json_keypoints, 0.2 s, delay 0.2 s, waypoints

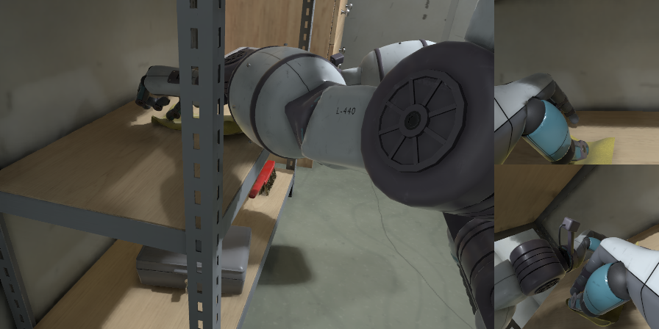R 534 -164 509, 9 96 -26, 97 -3 23, 0, tips 20 48 154, 25 67 156, 9 56 78. L 752 -198 482, 51 -44 -74, -86 -31 -40, 20, tips 21 -30 154, 23 -85 154, 9 -54 93. Camera 359 517 757, 22 -86 -45, -96 -27 4
{"right": {"points": [523.1, -279.7, 540.6, 524.0, -164.2, 506.8, 543.5, -164.7, 511.4], "thumb": [20.0, 48.0, 153.9], "index": [25.3, 67.4, 155.9], "middle": [8.9, 56.1, 78.3]}, "left": {"points": [691.1, -145.7, 571.4, 734.8, -204.5, 474.3, 768.9, -192.2, 490.3], "thumb": [21.2, -29.7, 153.6], "index": [22.5, -85.3, 154.5], "middle": [8.9, -54.0, 92.9]}}

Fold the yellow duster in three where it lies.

{"right": {"points": [519.1, -285.4, 538.5, 522.1, -171.7, 499.0, 541.4, -172.2, 504.1], "thumb": [23.2, 65.9, 147.4], "index": [28.5, 47.6, 148.9], "middle": [8.9, 56.1, 78.2]}, "left": {"points": [692.2, -145.6, 569.0, 735.6, -204.2, 471.6, 770.6, -191.8, 488.2], "thumb": [20.2, -28.7, 153.6], "index": [22.2, -85.3, 154.4], "middle": [8.8, -53.7, 92.6]}}
